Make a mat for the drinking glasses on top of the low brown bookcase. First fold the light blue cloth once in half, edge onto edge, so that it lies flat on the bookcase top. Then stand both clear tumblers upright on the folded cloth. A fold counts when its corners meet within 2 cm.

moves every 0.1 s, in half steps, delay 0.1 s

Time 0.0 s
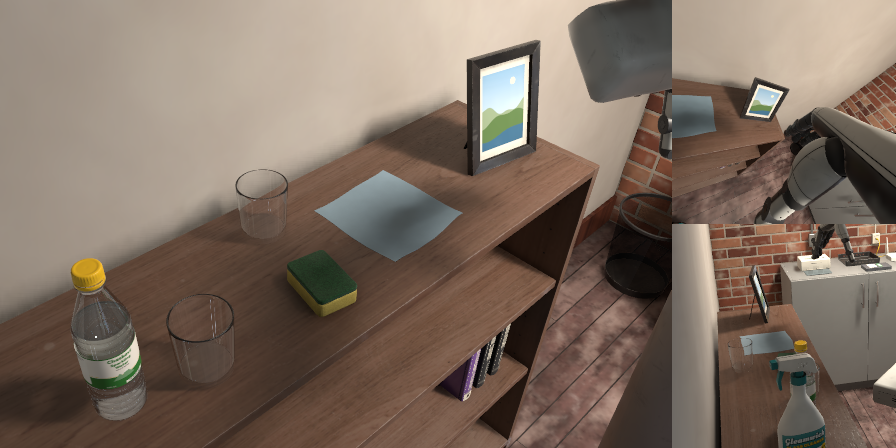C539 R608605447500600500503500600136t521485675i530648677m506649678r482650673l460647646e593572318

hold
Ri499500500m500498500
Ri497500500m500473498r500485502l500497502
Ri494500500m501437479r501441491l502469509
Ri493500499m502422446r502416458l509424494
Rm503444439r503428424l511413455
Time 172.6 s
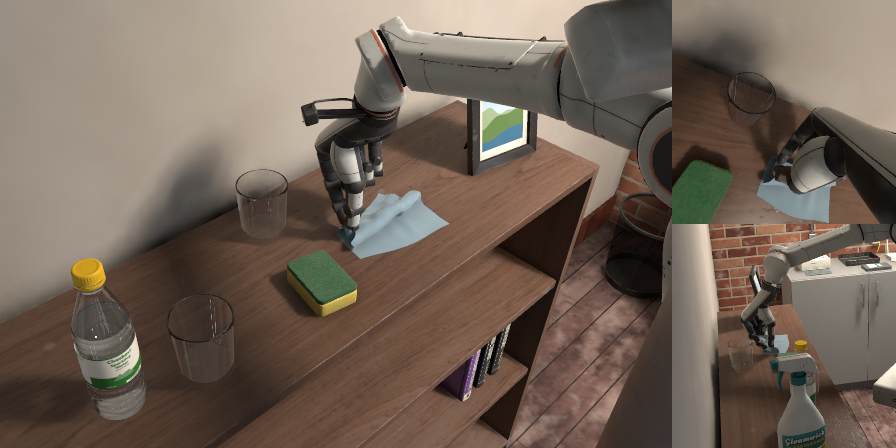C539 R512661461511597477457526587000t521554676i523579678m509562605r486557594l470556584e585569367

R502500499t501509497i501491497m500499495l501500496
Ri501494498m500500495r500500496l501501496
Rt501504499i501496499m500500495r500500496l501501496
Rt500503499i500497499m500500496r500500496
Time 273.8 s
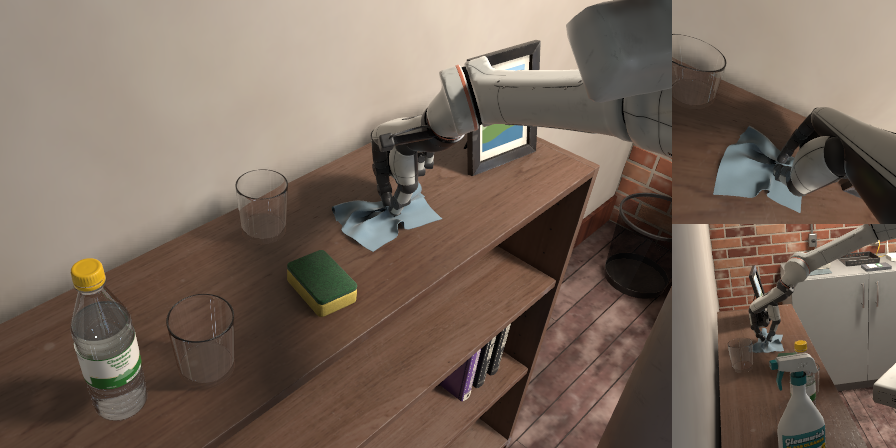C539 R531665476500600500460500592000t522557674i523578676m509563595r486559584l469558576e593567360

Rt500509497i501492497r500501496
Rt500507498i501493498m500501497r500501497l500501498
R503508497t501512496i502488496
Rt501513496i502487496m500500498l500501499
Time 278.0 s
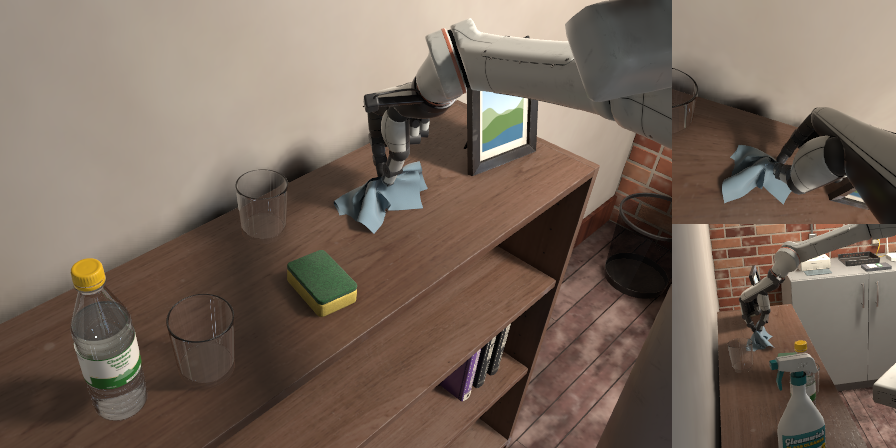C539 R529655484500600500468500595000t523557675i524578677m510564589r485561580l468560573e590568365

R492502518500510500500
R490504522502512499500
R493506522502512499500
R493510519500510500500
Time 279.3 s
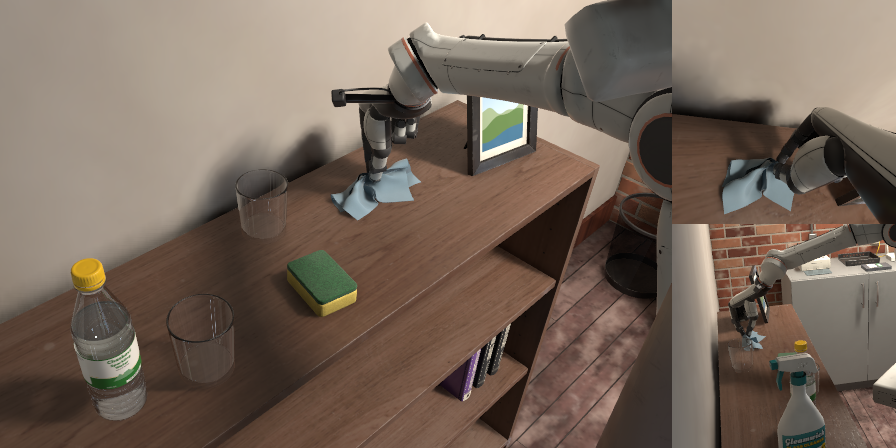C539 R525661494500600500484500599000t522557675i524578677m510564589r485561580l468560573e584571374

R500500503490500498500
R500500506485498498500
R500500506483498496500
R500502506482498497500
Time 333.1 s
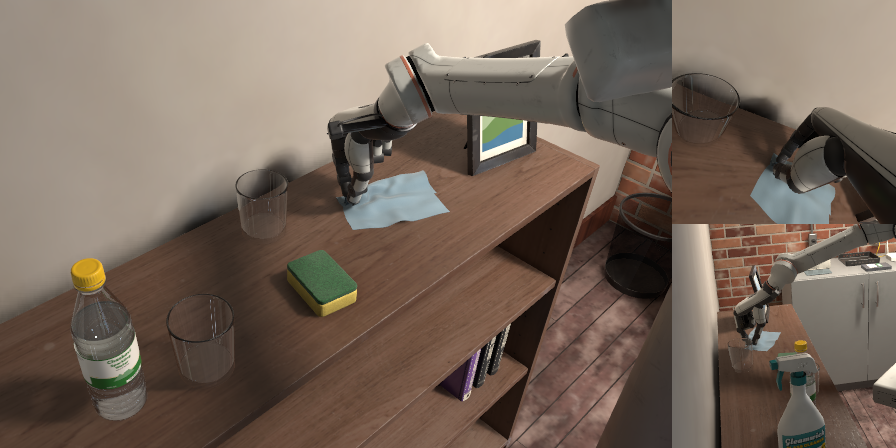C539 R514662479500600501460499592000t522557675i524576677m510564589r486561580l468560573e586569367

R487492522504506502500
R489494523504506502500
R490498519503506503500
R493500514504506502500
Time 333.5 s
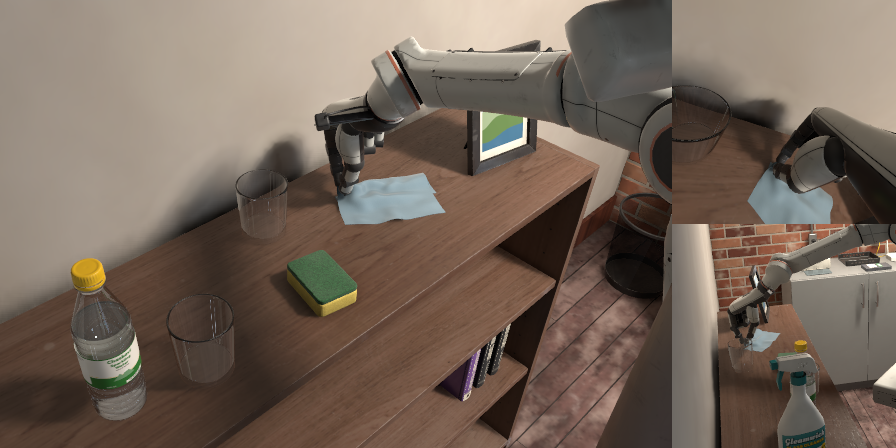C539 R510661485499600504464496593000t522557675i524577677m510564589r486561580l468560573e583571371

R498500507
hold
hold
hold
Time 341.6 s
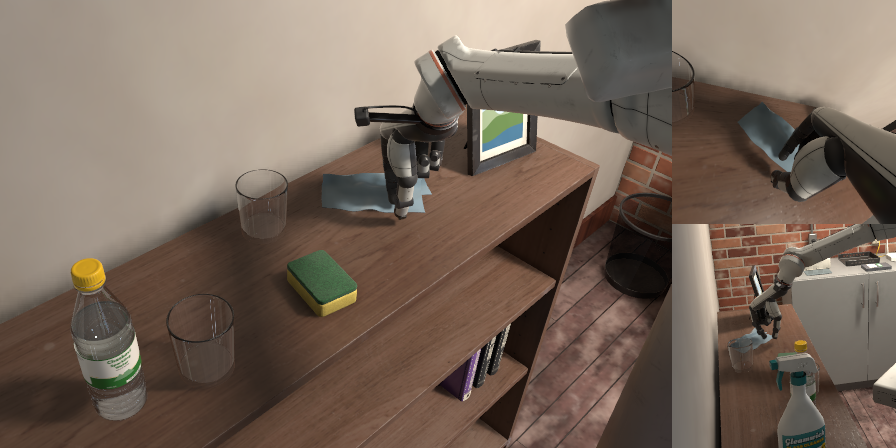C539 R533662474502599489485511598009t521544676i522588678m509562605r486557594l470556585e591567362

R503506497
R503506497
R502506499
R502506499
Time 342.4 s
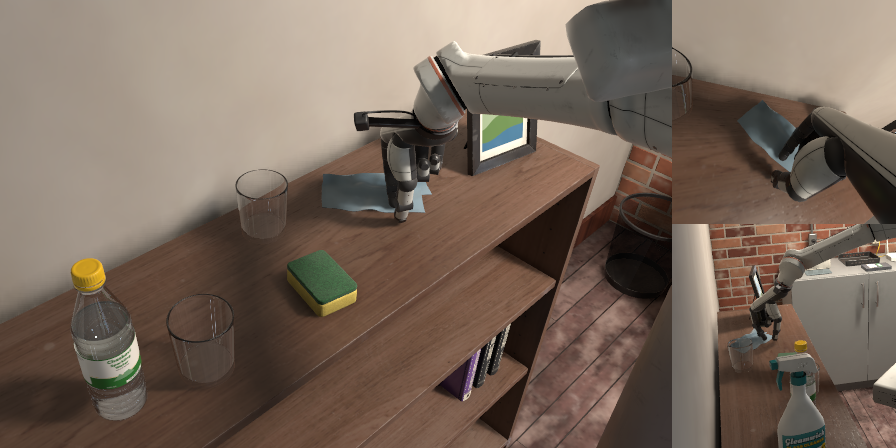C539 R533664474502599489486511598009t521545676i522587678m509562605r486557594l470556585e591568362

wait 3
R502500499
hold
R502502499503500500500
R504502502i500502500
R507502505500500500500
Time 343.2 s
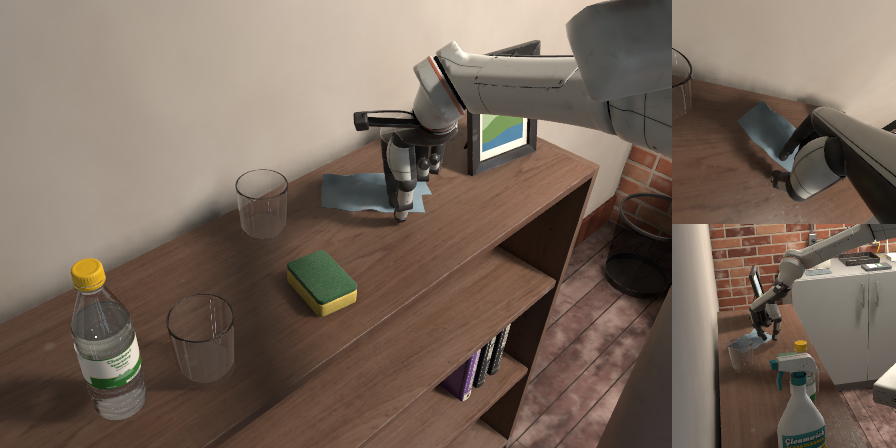C539 R533664474502600491486510599009t521545676i522587678m509562605r486557594l470556585e591568362

R509502511
R511500512
R511502512i499504501
R509502511i499504501
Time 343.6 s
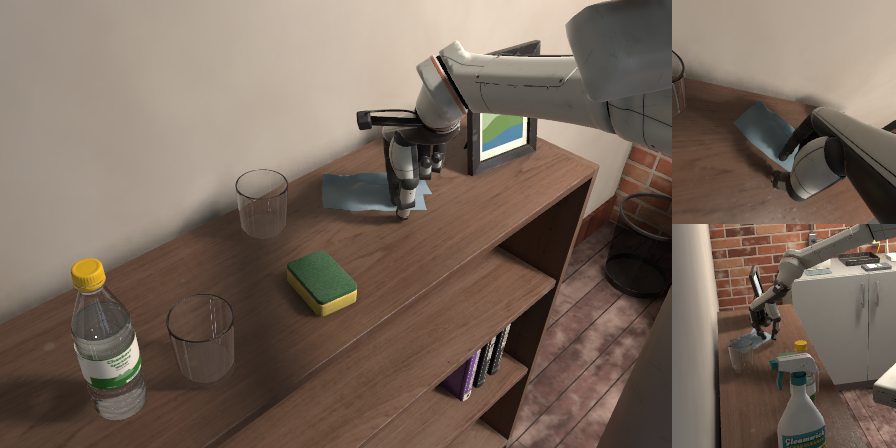C539 R535664476501600490486510598009t521545676i522586678m509562605r486557594l470556585e591568363

R509502508i498505501
R507502505i498506501
hold
hold
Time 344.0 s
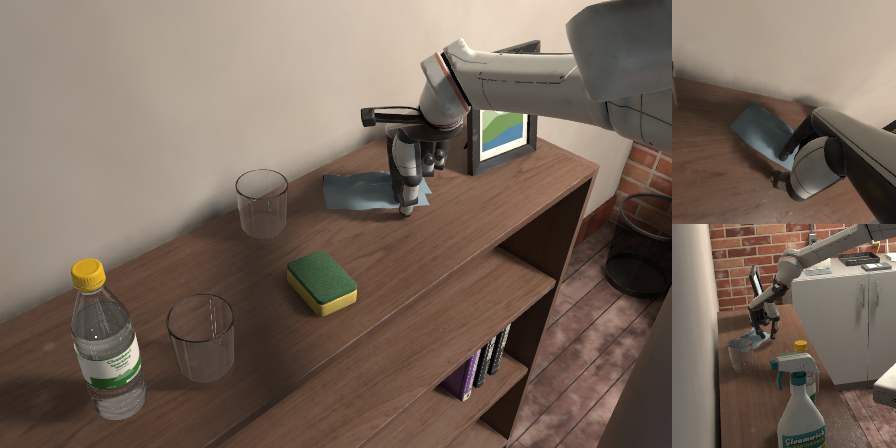C539 R536664478501600490486510598009t521545676i522587677m509562605r486557594l470556585e591568364

Ri498506502
Ri498507502
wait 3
R504504502i498507501
R505502503
R507502508
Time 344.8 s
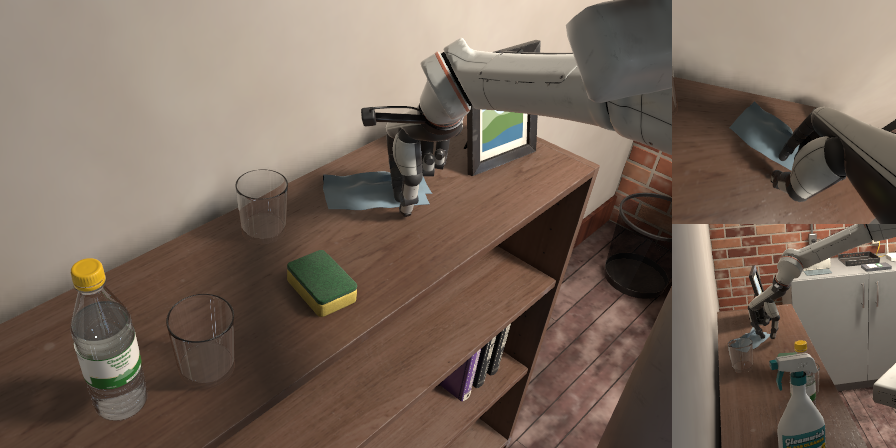C539 R536664478501600490486510598010t521545676i522588678m509562605r486557594l470556585e591568364

R508502509
R509504511
R508502509
R505502506
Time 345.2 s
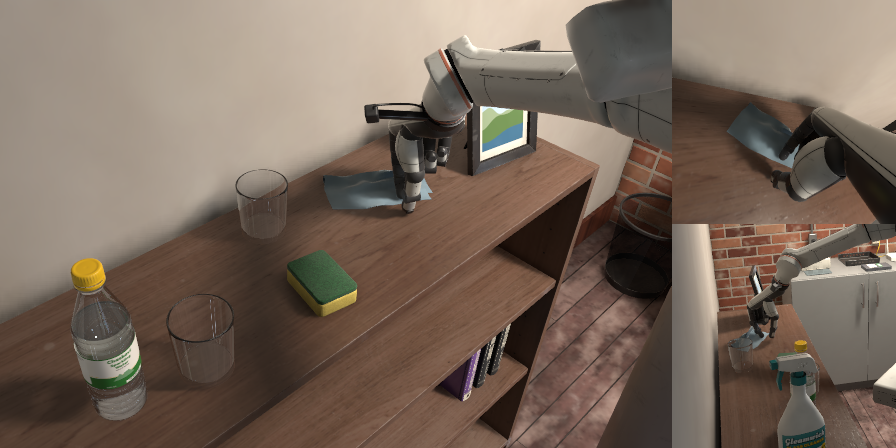C539 R537664480501600490486510598010t521545676i522589678m509562605r486557594l470556585e590568365

hold
Ri499505501
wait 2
R502488499
R504474499i499504501
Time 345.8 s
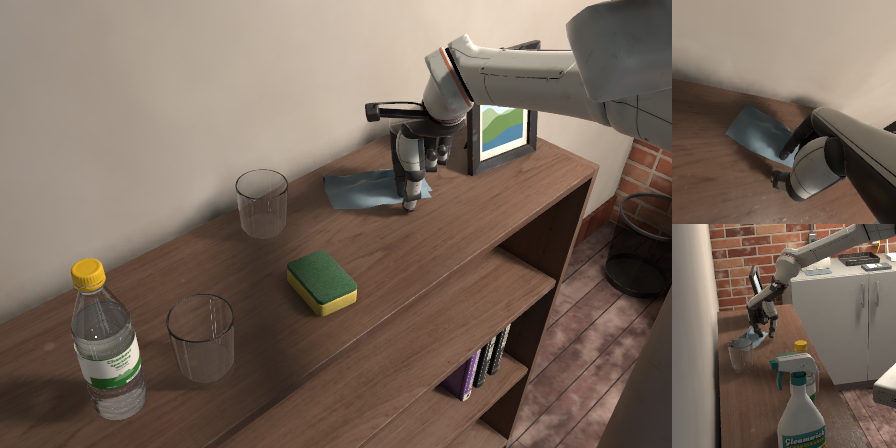C539 R537664481502600490486510598011t521544676i521592679m509562605r486557594l470556585e590568366

R514462498i500499500
R524460497i500496499
R527464498i501496499
R526472499
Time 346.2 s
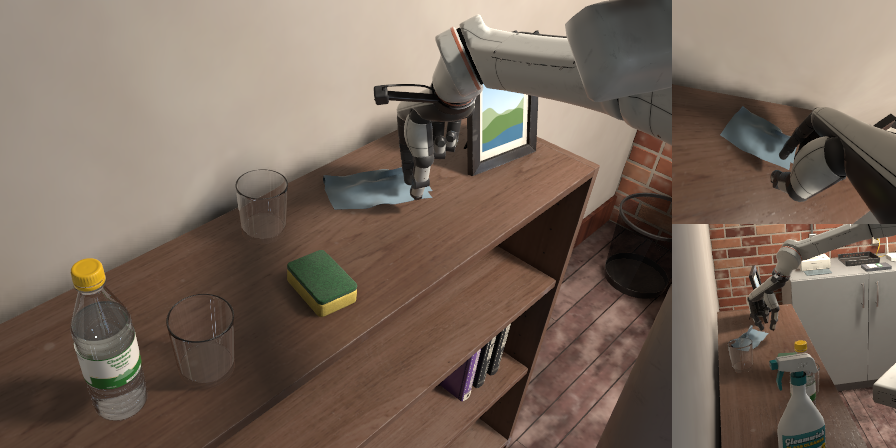C539 R541656481501600491486510599010t521544676i522589678m509562605r486557594l470556585e592568363

R517486498
hold
hold
hold
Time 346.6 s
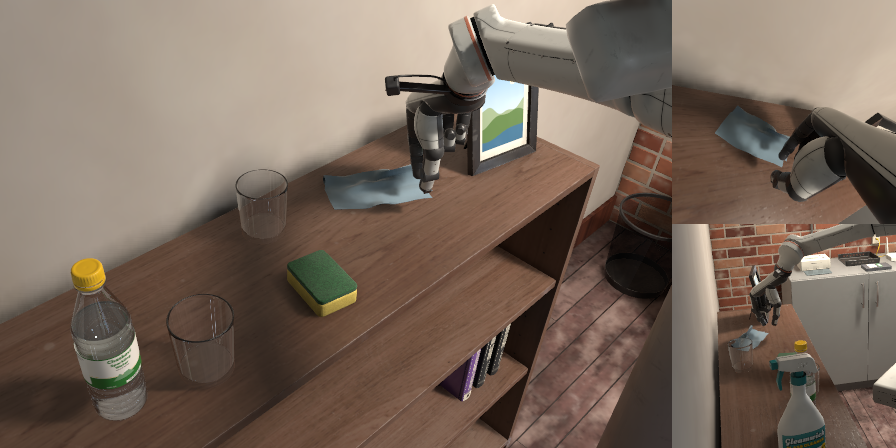C539 R543654481502600490486510598010t521544676i522589678m509562605r486557594l470556585e593567362

R495502494
R488508492
R491522492
R496532495
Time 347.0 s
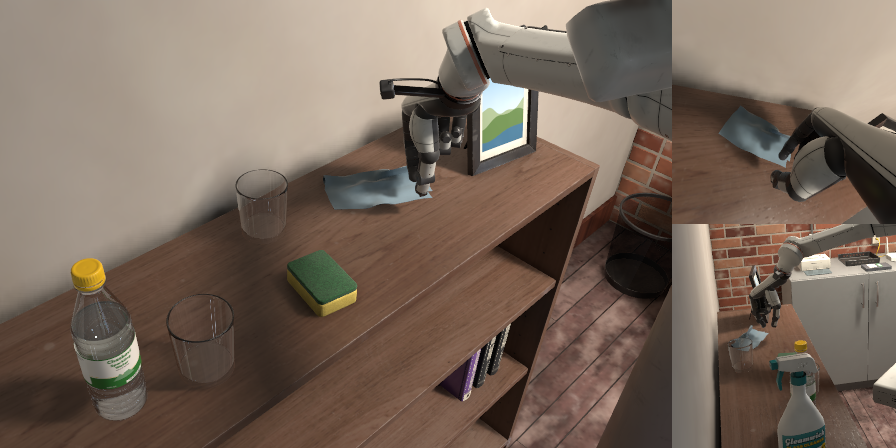C539 R541656480502600490486510598010t521544676i522589678m509562605r486557594l470556585e593567362

R500530497
R502522499
R502512499
hold
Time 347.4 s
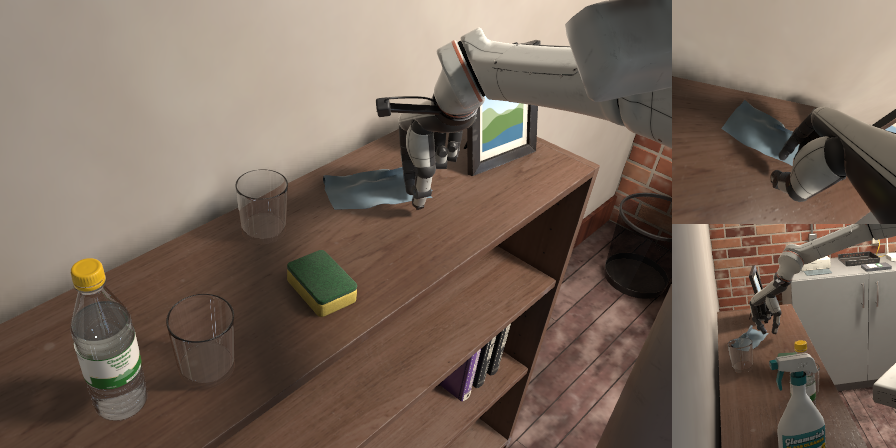C539 R541662479502599490486510598010t521544676i522589678m509562605r486557594l470556585e592568363

hold
R503498497
R503502497498498501500
R504506499
R503506500
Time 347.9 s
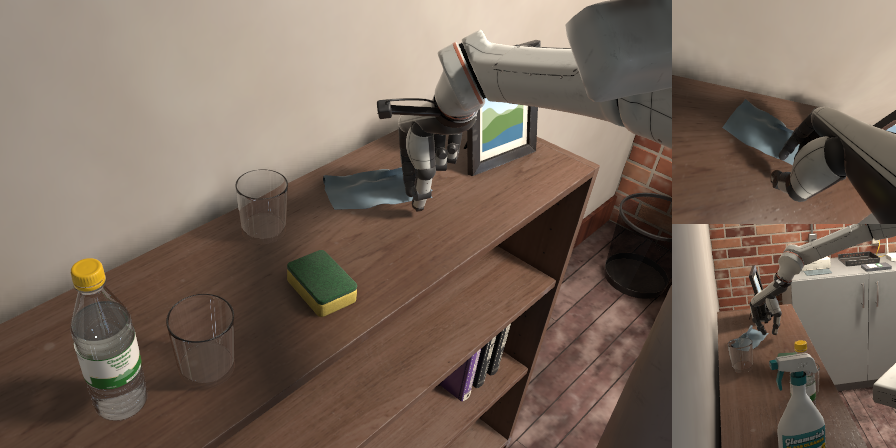C539 R541663479501599489485511598010t521544676i522589678m509562605r486557594l470556585e592568364

R502506499
R503506497
R503506497
R502498499
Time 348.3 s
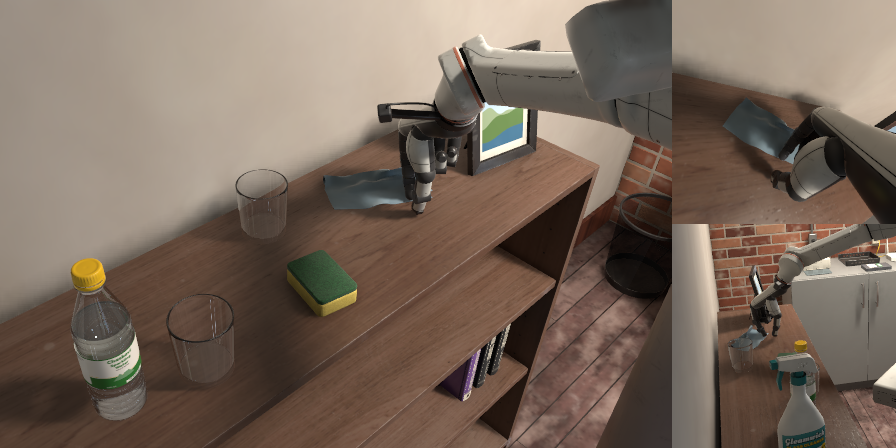C539 R541664479501599490485511598010t521544676i522588678m509562605r486557594l470556585e592568364

Ri499500500
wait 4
R503498497
R503500497500502500500
hold
R503502500
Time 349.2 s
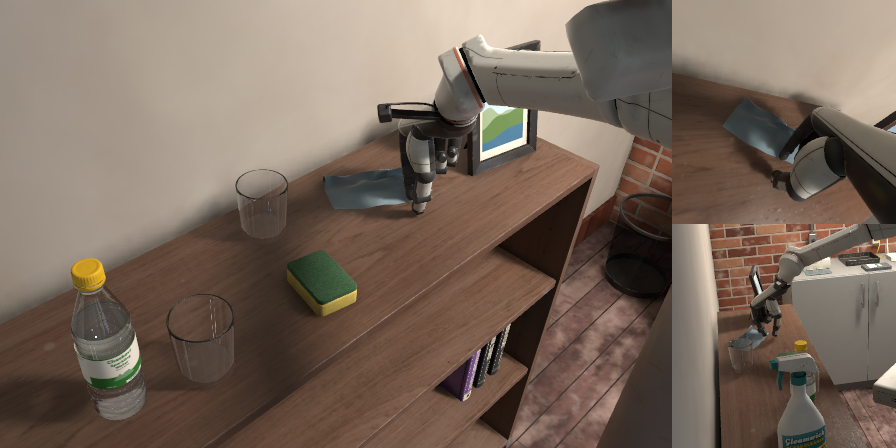C539 R541664479501599489486511598009t521544676i522588678m509562605r486557594l470556585e592568364

hold
R504502505i500501500
R504502507
R504502507
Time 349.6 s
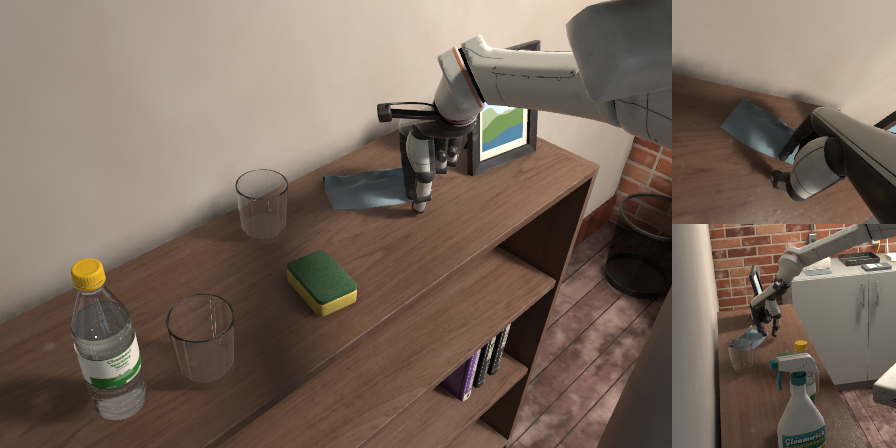C539 R541664480501599489486511598008t521544676i522586677m509562605r486557594l470556585e591568365

R504500507i499503501
R504500507i499504501
R504502505i499504501
R504502502i499504501
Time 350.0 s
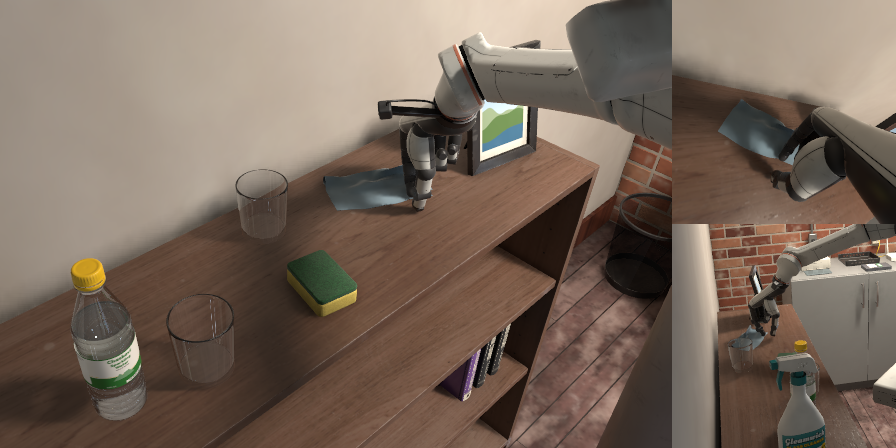C539 R541664482501599489486511598008t521544676i522586677m509562605r486557594l470556585e591568366

hold
Ri499505502
hold
Ri499506501
Ri499506501
R502498499
R502486499
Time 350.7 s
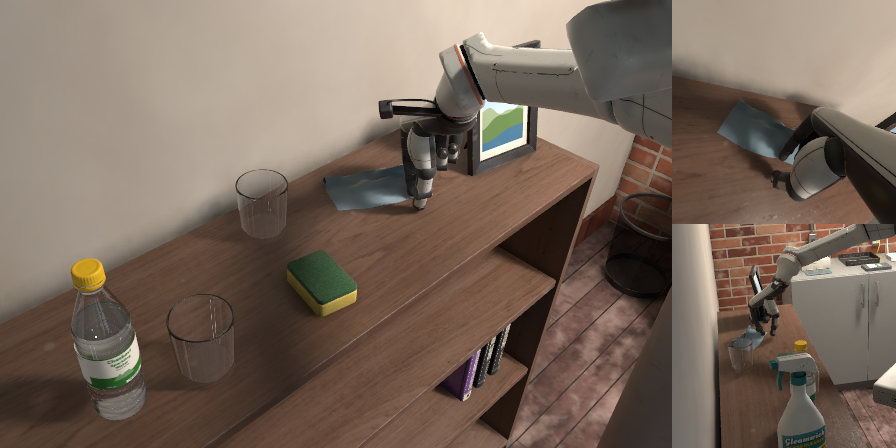C539 R542664482501599489486511598010t521544676i522589678m509562605r486557594l470556585e591568366

R502474499
R500456503i500499499
R498444510i500497499
R495444525500500497500
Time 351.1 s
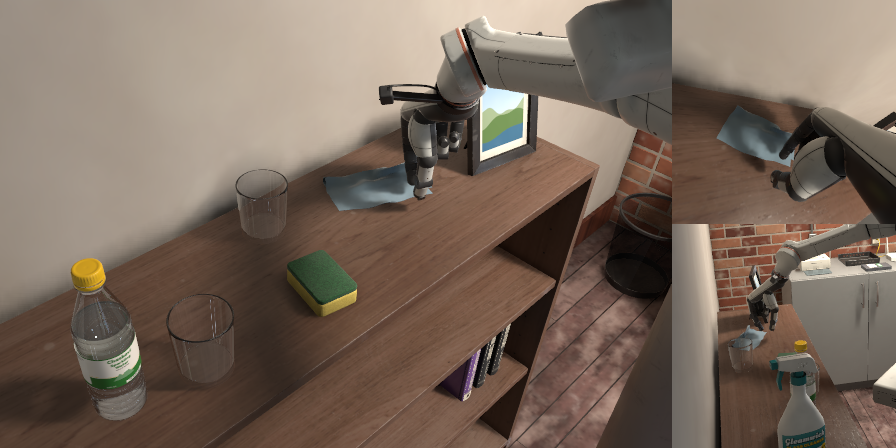C539 R541657483501599490486511598011t521544676i522590678m509562605r486557594l470556585e591568365

R492448542
R490460543
R493468535
R497482518
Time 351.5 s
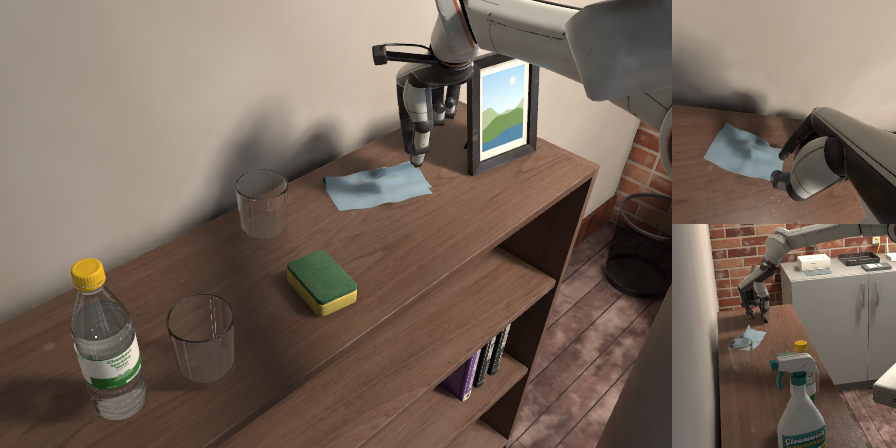C539 R539647492503599489486511598010t521544676i522588678m509562605r486557594l470556585e588570373

hold
hold
R503498497
hold
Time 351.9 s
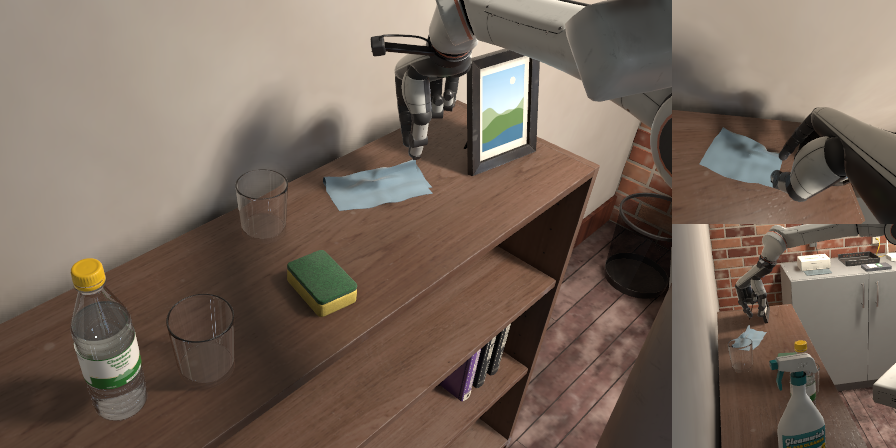C539 R539646493502599489486511598010t521544676i522588678m509562605r486557594l470556585e588570373

R504506505502498493500i501500500
R503516513502498485500
R503526519504498478500
R504530523506496473500
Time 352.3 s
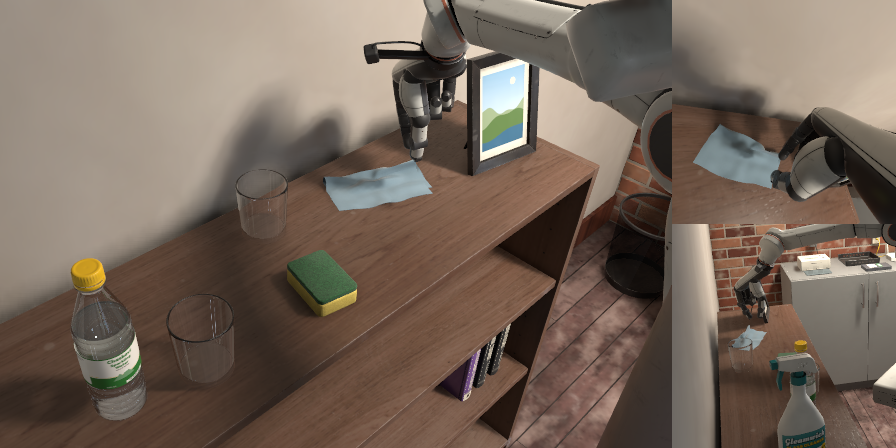C539 R540650496513599491486511598010t521544676i523588678m509562605r486557594l470556585e586572377

R503530519504496478500i499500500
R501526513
R499520508502500496500
R501518507
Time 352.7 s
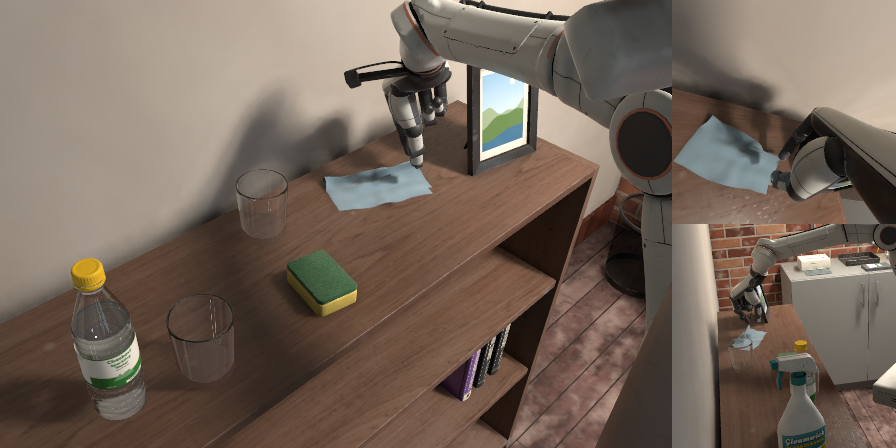C539 R541656500524597493485511598010t521544676i522588678m509562605r486557594l470556585e582574381

R498516507
R499514508
R501508504
hold
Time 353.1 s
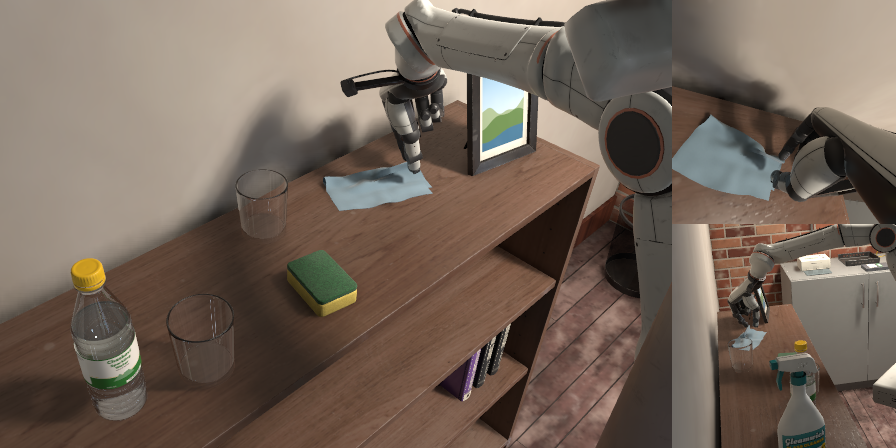C539 R540659502524597493486511598010t521544676i522588678m509562605r486557594l470556585e581575383

hold
hold
R503506503504498502500t500499500i500501500
R505512509510494502500
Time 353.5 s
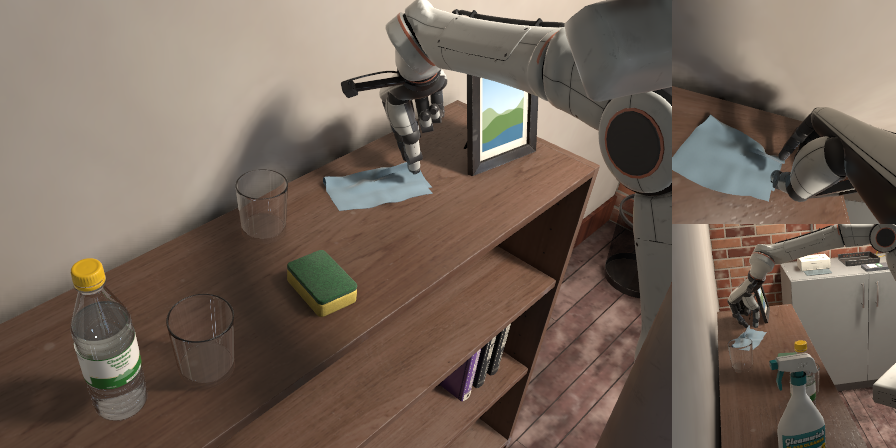C539 R540659502524597494485510598010t521544676i522588678m509562605r486557594l470556585e581575383

R506512510510492502500
R505510509510494502500
hold
R504502499
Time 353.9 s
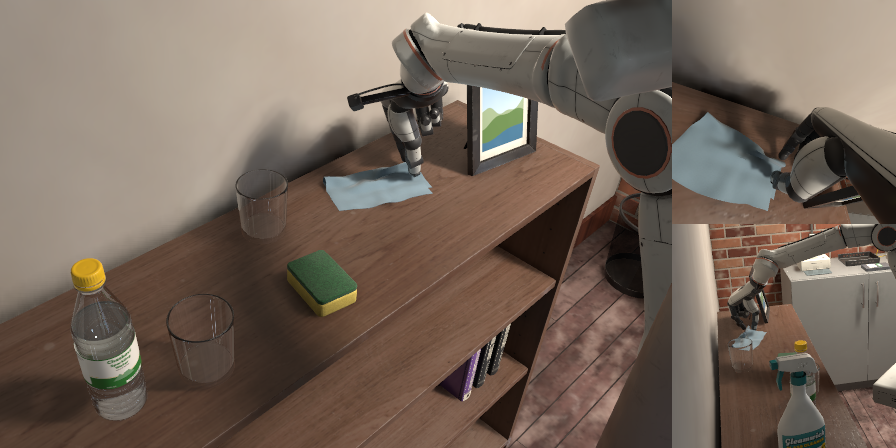C539 R541663505523597501481504598011t521543676i522589678m509562605r486557594l470556585e582575382

hold
hold
Rt500502500i500497500
Rt500504500i500495500
hold
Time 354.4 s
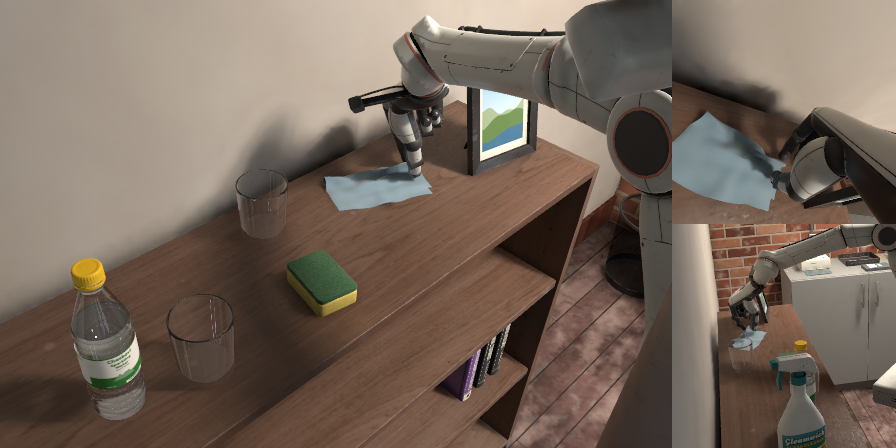C539 R541663505523597501481503598009t521544676i522588678m509562605r486557594l470556585e582574382

Rt500504500i500495500
Rt500503500i500495500
Rt500503500i501495500
Rt500503500i501495500
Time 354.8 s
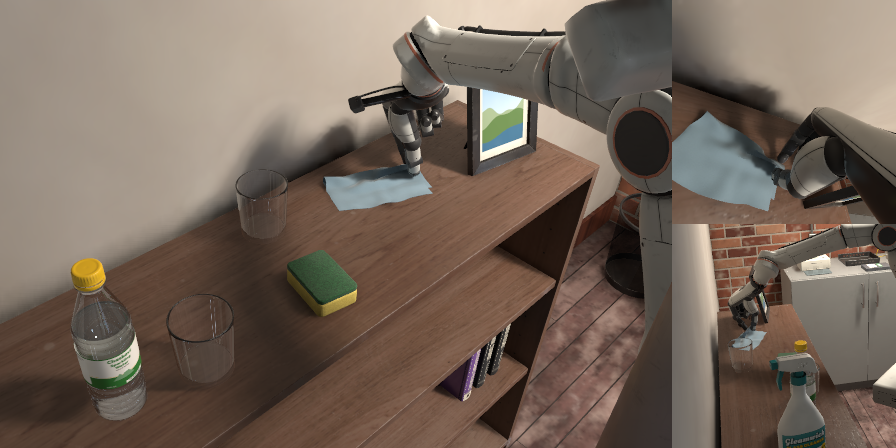C539 R541663505523597501481503598001t521549676i523580678m509562605r486557594l470556585e582574382

Rt500503500i501495500
Rt500503500i500495500
Rt500504500i501495499
Ri501494499
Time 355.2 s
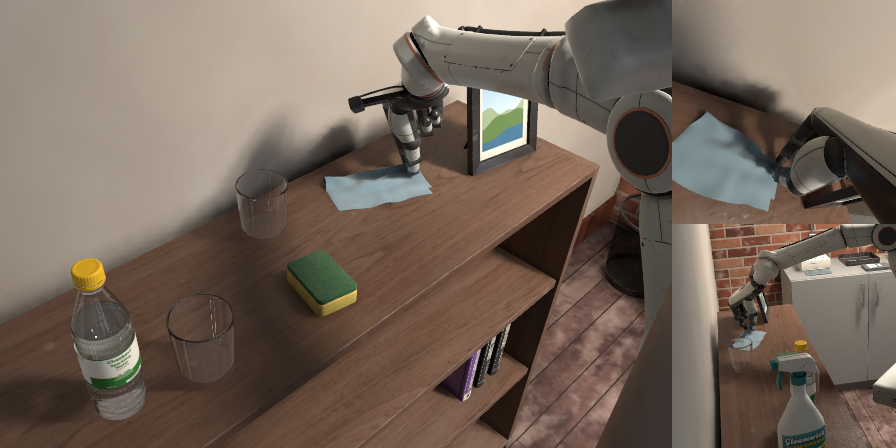C539 R541663505523597501481503598000t522553676i523575678m509562605r486557594l470556585e582574382

Rt500504500
Rt499505500
Rt500506500i500496499
Rt500503499i500497499
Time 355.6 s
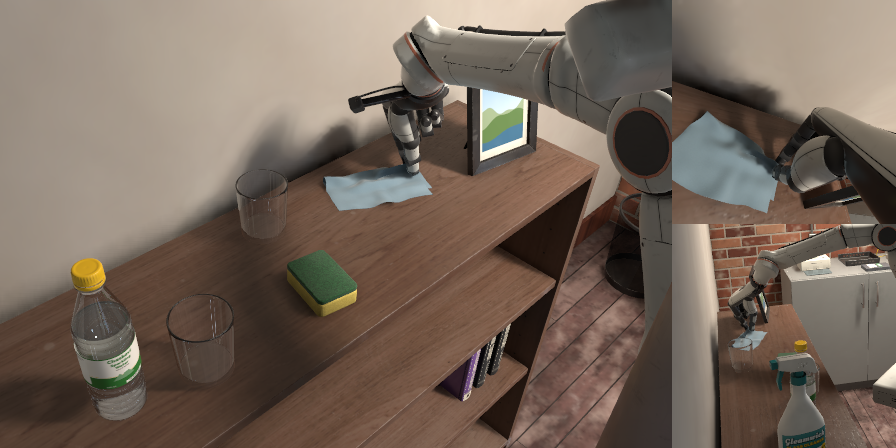C539 R541663505523597501481503598000t521554678i524574679m509562605r486557594l470556585e582574382

Rt501510496i502488496m500499498r500500498l500500499
Rt502518494i504481493m500499495r500500496l500500496
Rt502525492i504477491r500500496l501500496
Rm500500495r500500496l501501496
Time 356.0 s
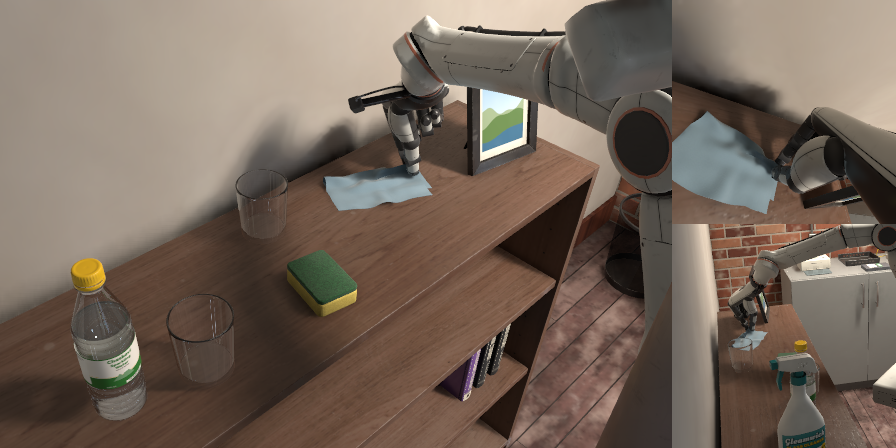C539 R541663505523597501481503598000t523552678i526571678m509561601r486557590l470556581e582574382

Rm500500495r500500496l501501496
Rr500500496
Rt501525491m500500496r500501496l500501497
Rm500500496r500501496l500501497
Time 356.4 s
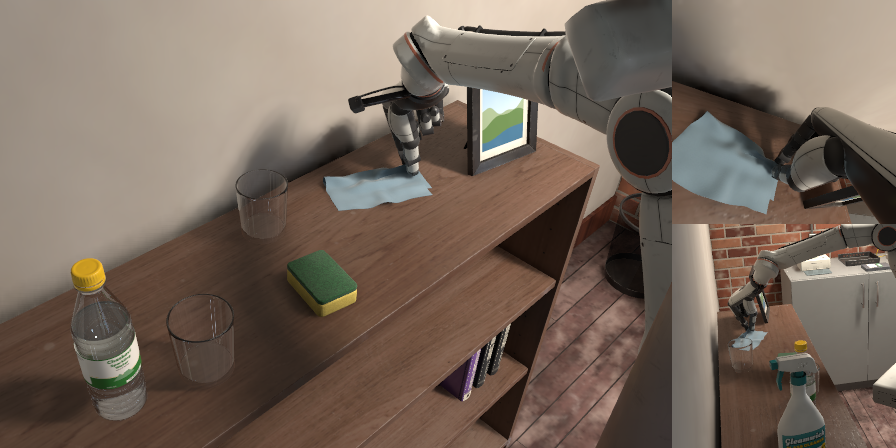C539 R541663505523597501481503598000t522553678i526571678m509561596r486557586l470557577e582574382

Rm500500496r499501496l500501497
Rm500501496r499501496l500501497
Rl500501497
Rm500502498r500502498
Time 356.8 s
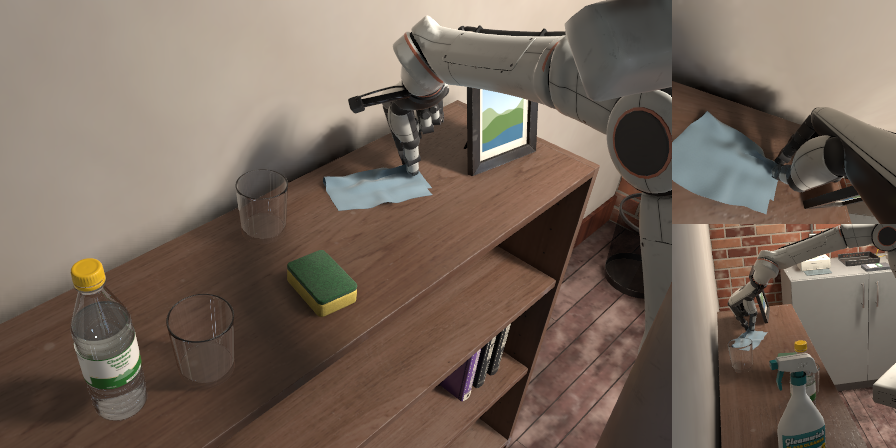C539 R541663505523597501481503598000t522553678i526571678m509562591r486558581l469559574e582574382

Rm500502498
Rr500502499
Rr499502499
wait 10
R502498499
R501498507499498498500
R501498513496498495500
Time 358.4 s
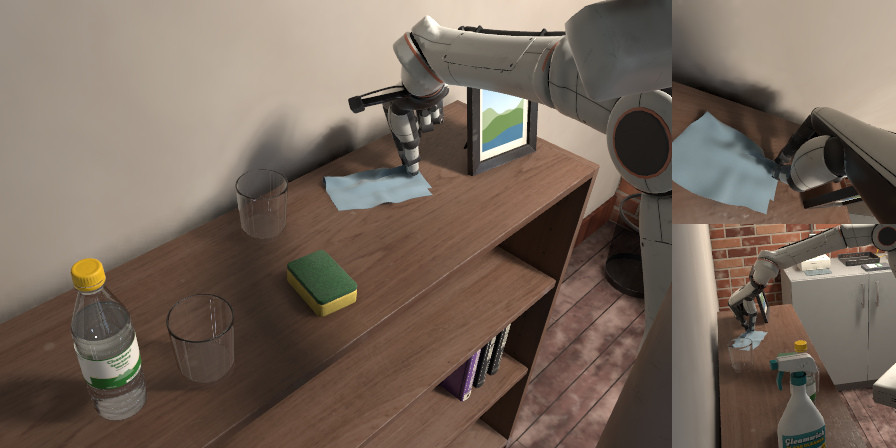C539 R541663505523597501481503598000t522553678i526571678m509564589r485561579l469559572e582574382

R502498517495500494500
R502496517495500494500
R501498510
R501498502
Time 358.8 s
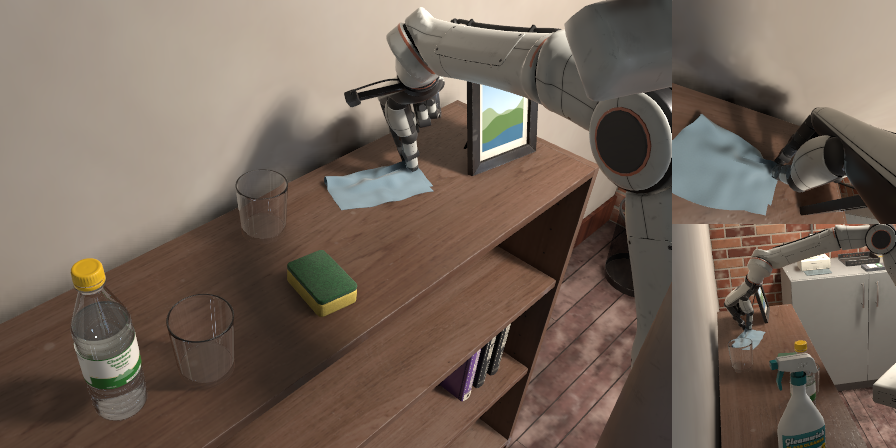C539 R541663509527596497480508598000t522553678i526572678m509564589r485561579l469559572e580578388

hold
R503496497500500500500
hold
hold
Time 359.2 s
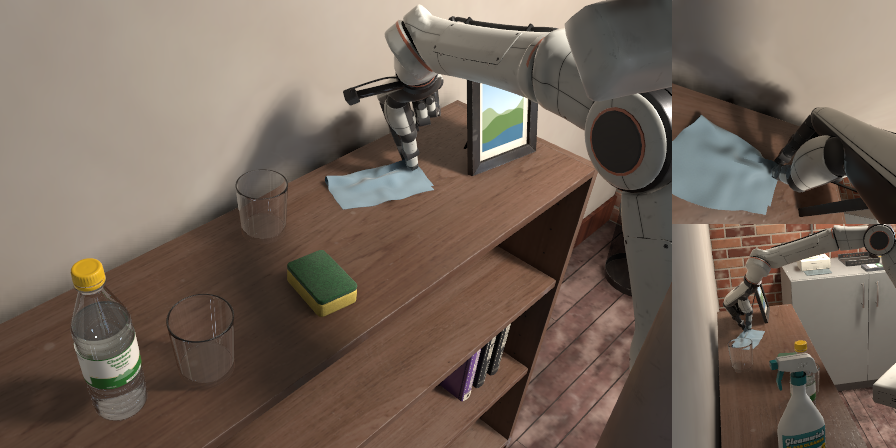C539 R541663509527596497480509598000t522553678i526572678m509564589r485561579l469559572e580578388

hold
hold
hold
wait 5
R502494506495498497500
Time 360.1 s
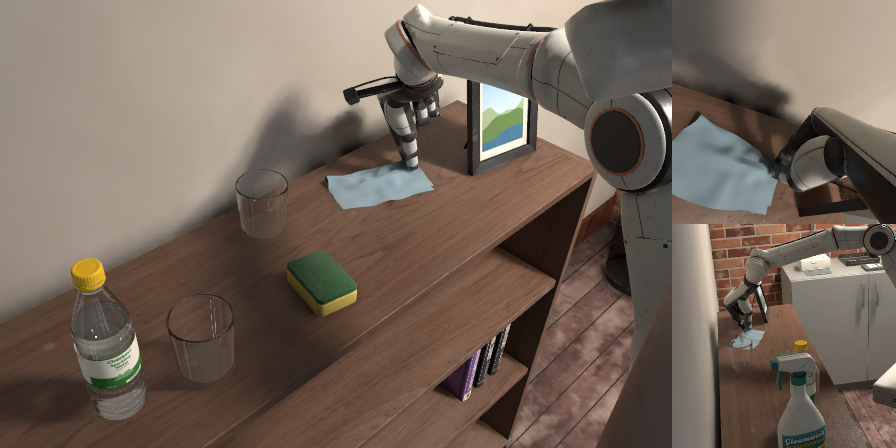C539 R541663509527596497480509598000t522553678i526572678m509564589r485561579l469559572e580578388

R501492513489496494500
R502494517485494492500
R502494514485494492500
R501494507
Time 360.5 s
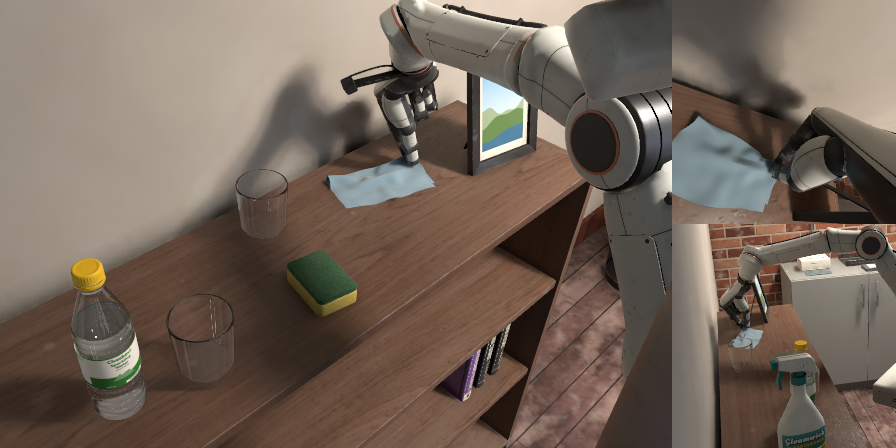C539 R541662512532594489477519595000t522553678i526572678m509564589r485561579l469559572e577583395

hold
R503496497500500500500
hold
R502498499
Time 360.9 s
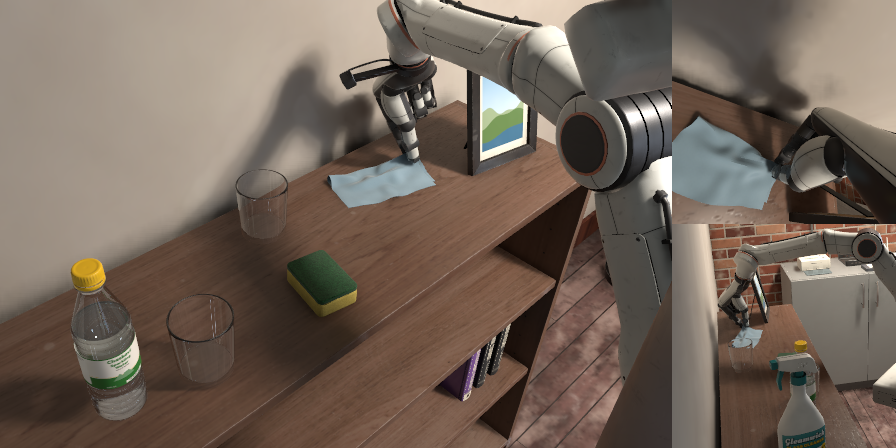C539 R541661512533594488477521595000t522553678i526572678m509564589r485561579l469559572e576584396

hold
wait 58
R501502502
R501508504
R502512506
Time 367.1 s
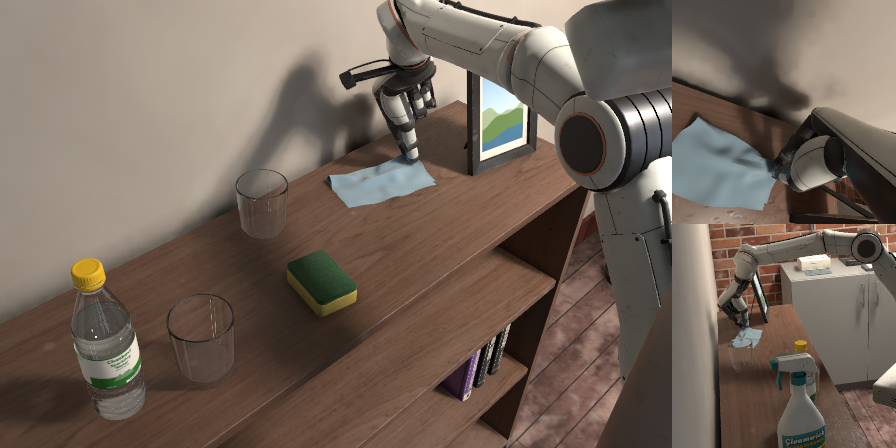C539 R541662513533594488477521595000t522553678i526572678m509564589r485561579l469559572e576584397

R502510506
hold
hold
hold
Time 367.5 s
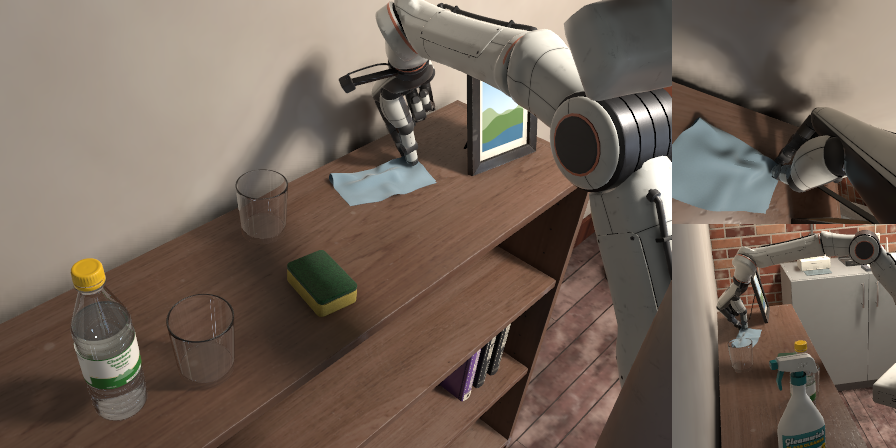C539 R541664514533594488477521595000t522553678i526572678m509564589r485561579l469559572e576585398

hold
R500498500
R501498502t501520494i501484494m500499504r500499502l501499502
R501498502t500507497i498503500m500497510r500498505l501499505
R501496504t499505499i498504501m500500511r500497511l502496509
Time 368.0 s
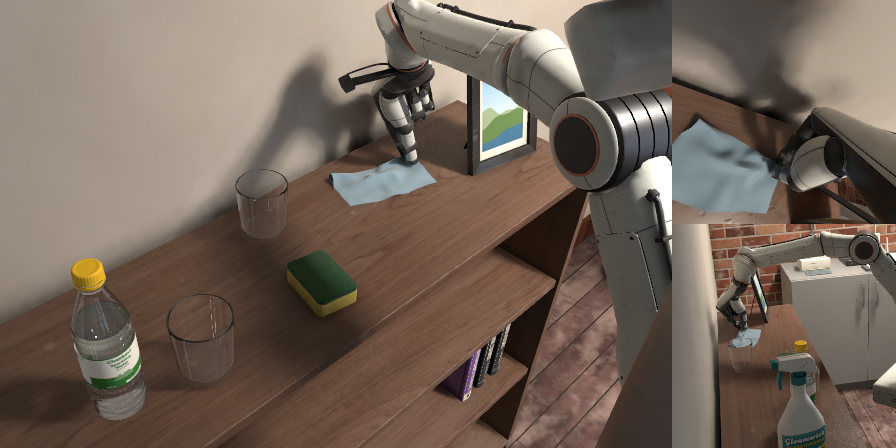C539 R541664514533594488477521595000t522553678i525572678m509564591r486560581l469559573e575586398

R501494504t500499499i497513502m500498511r500498507l501497509
R501494502t500494499i497518500m500500508
R500494500i497519499r500500503
R500492500i499509499l500500502
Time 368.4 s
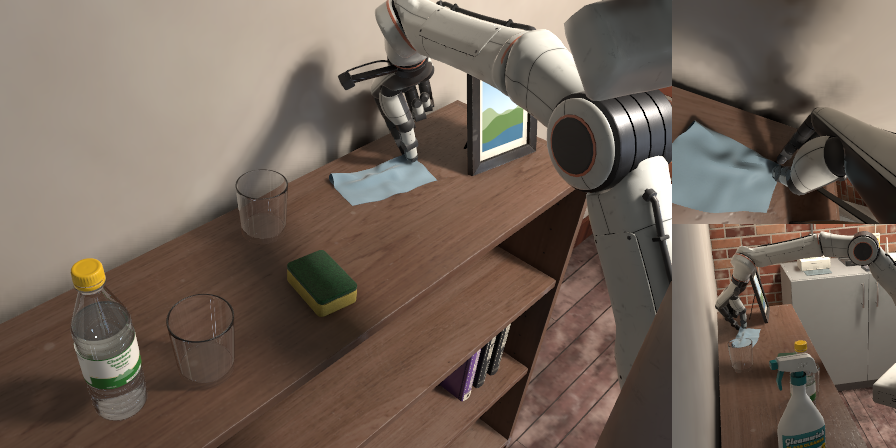C539 R541663515533594488477521595004t521549676i522587679m509562605r486557590l470555583e575586399

R503484500t500499500i500499499r500500503
R503474497t500499500i500496500r500500503
R503462495
R504456489
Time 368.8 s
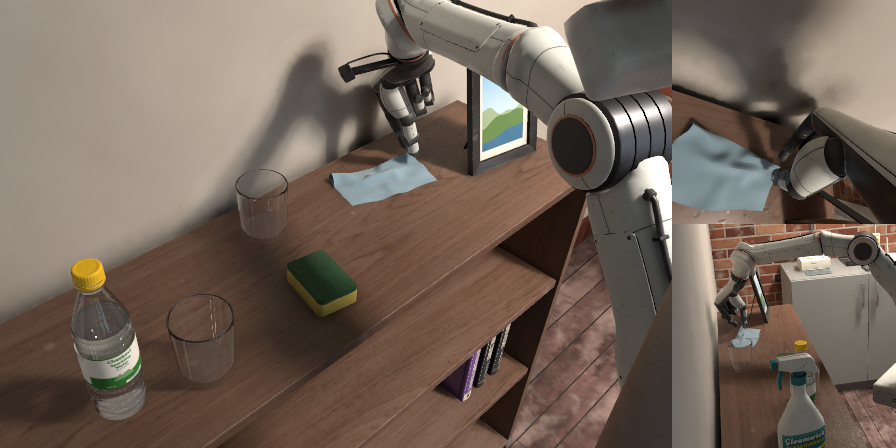C539 R541658515533594488477521595006t521547676i522587678m509562606r486557594l469555584e575586399

R505454488t500499500
R505458485
R505470485
R504482489
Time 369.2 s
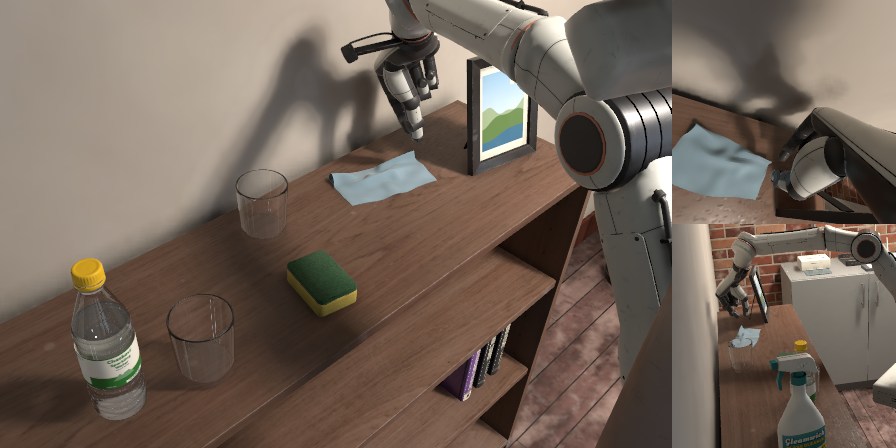C539 R541650513533594488477520595007t521546676i522587678m509562606r486557594l469555584e576584397

R502490493
hold
hold
R503498497
R503500497
